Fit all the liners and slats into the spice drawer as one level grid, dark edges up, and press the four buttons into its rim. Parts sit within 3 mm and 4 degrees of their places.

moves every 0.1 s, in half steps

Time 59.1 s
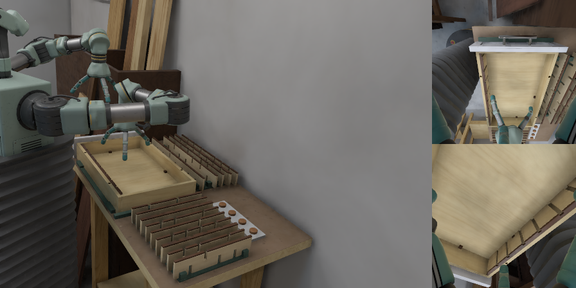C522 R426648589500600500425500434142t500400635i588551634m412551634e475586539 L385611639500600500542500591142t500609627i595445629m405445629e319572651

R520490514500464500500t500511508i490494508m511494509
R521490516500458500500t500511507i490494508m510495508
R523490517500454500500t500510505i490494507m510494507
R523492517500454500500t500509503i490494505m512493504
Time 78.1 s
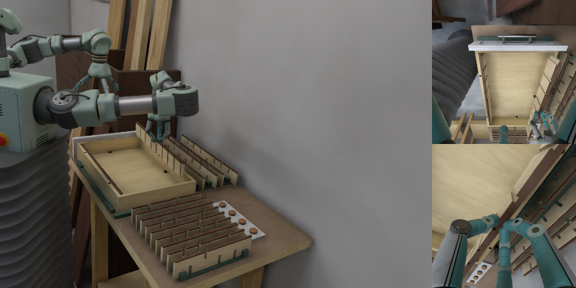C522 R455641608500600500582500557005t500484646i503506645m493505643e482580544 L386611638500600500543500590142t500609627i595445629m405445629e318568629

hold
hold
R499496501
hold
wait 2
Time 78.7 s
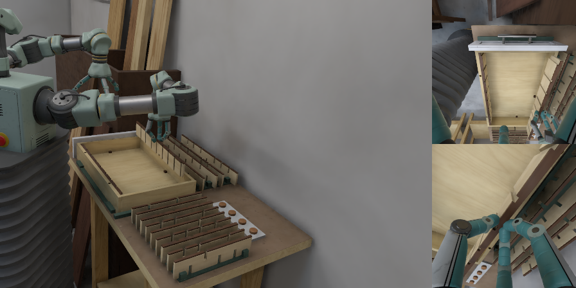C522 R455641609500600500582500557005t500484646i503506645m493505643e482580544 L386612638500600500543500590142t500609627i595445629m405445629e318568629

R497498497
hold
R499502499500498500500
R497502500499498501500
R497506500500496503500
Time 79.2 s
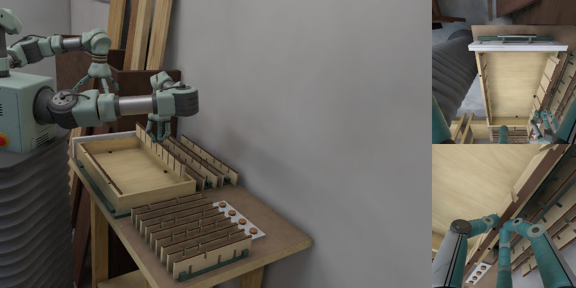C522 R455642609500600499582501557005t500484646i503506645m493505643e482580544 L386611638500600500543500590142t500609627i595445629m405445629e318568629

R497506500499496504500
R497506500
R497504500499496501500
R494502500
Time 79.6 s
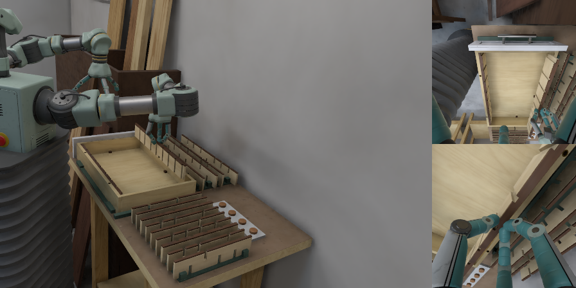C522 R455644609498600499581503559005t500484646i503506645m493505643e482581544 L386611638500600500543500590142t500609627i595445629m405445629e318568629

R494502500
hold
hold
hold
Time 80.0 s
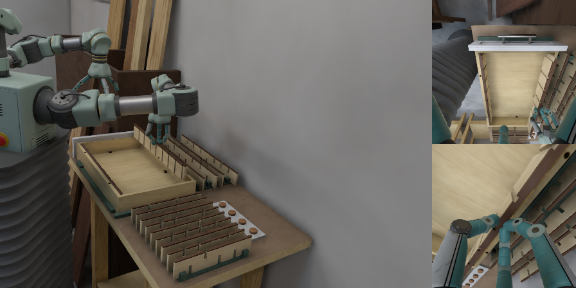C522 R454645610498600498580503560005t500484646i503506645m493505643e481581545 L386611638500600500543500590142t500609627i595445629m405445629e318568629

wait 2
R500496497
R501496496499498501500
R500498494
R500500494
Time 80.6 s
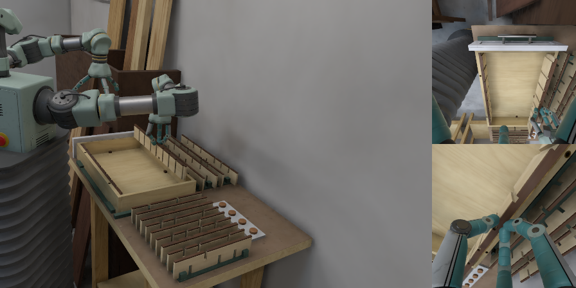C522 R455645609497600498580503560005t500484646i503506645m493505643e481581545 L386611638500600500543500590142t500609627i595445629m405445629e318568629

R499502496
R499502496
R499502496
R499504496
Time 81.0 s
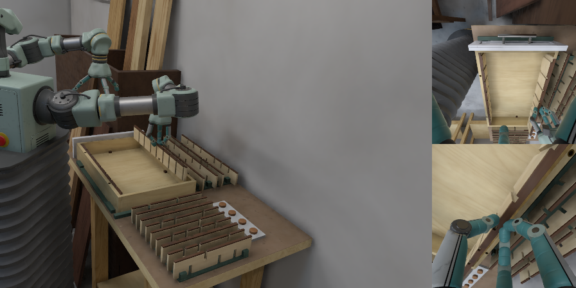C522 R455646609497600498580504560005t500484646i503506645m493505643e482581544 L386611638500600500543500590142t500609627i595445629m405445629e318568629

R499504496
R499504499
R497502500
R497502500
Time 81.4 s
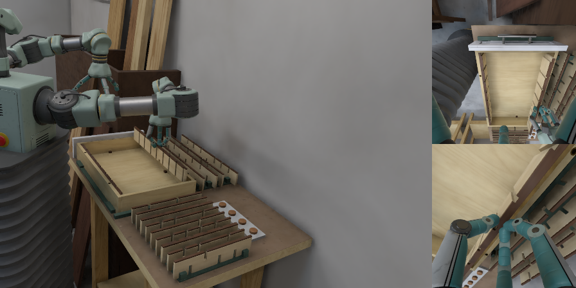C522 R455647609497600498580504560005t500484646i503506645m493505643e482582544 L386611638500600500543500590142t500609627i595445629m405445629e318568629

R496502499
R496502499
R496502499
hold
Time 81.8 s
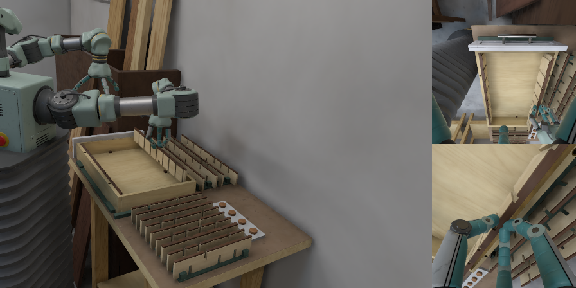C522 R455648609497600498580504560005t500484646i503506645m493505643e482582545 L386611638500600500543500590142t500609627i595445629m405445629e318568629

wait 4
R497496497
R497498497
R497500497
R499502499
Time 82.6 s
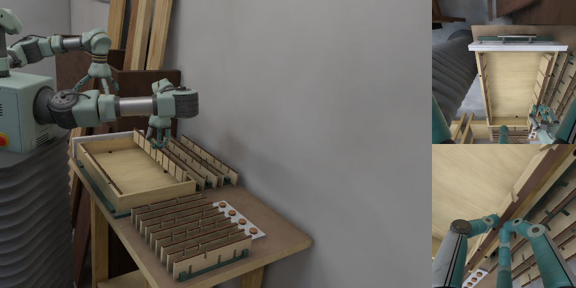C522 R455649609497600498580504560005t500484646i503506645m493505643e482582545 L386611638500600500543500590142t500609627i595445629m405445629e318568629

R499504499
R499504499
R499506499
R499506499
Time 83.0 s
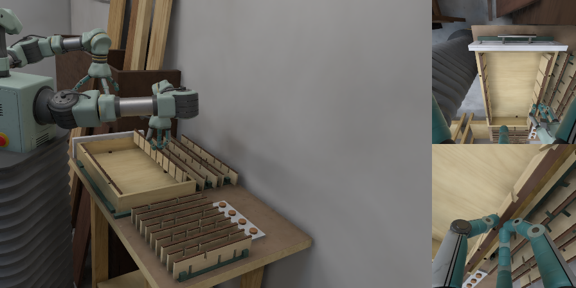C522 R455650609497600498580504560005t500484646i503506645m493505643e482583545 L386611638500600500543500590142t500609627i595445629m405445629e318568629

R497506497
R497506497
R496506496
R497508497
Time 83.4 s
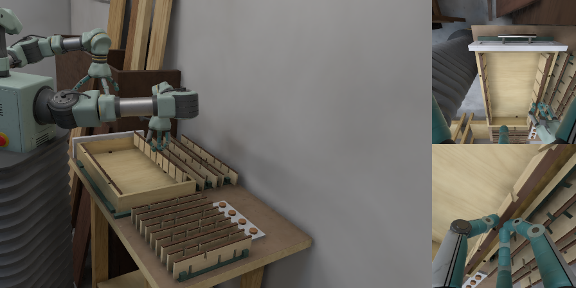C522 R455652609497600498580504560005t500484646i503506645m493505643e482583545 L386612638500600500543500590142t500609627i595445629m405445629e318568629

R496508496
R497508497
R497506497
R497506497
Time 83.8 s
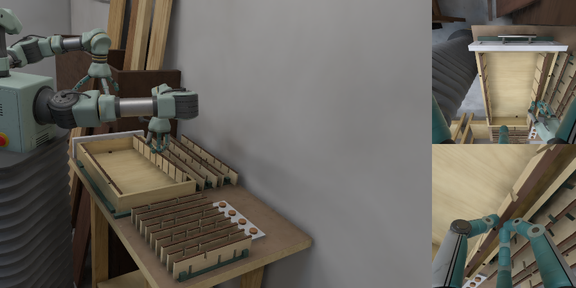C522 R455654609497600498580504560005t500484646i503506645m493506643e482584546 L386612639500600500543500590142t500609627i595445629m405445629e318568629

R499506496
R499506496
R497506494
R497508494
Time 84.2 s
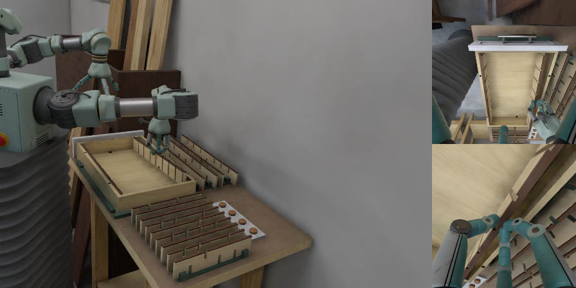C522 R455656609497600498580504560005t500484646i503506645m493506643e482584546 L386612639500600500543500590142t500609627i595445629m405445629e318568629

R499492496
hold
hold
Rm524485480
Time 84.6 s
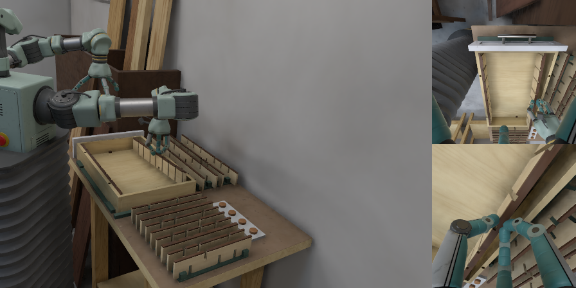C522 R455656609497600497580504560005t500483646i503505645m493505643e482584546 L386612639500600500543500590142t500609627i595445629m405445629e318568629

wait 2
R499490496
R499492496
hold
R499494496
R499496496
R499498496
R499500496
hold
R500502494
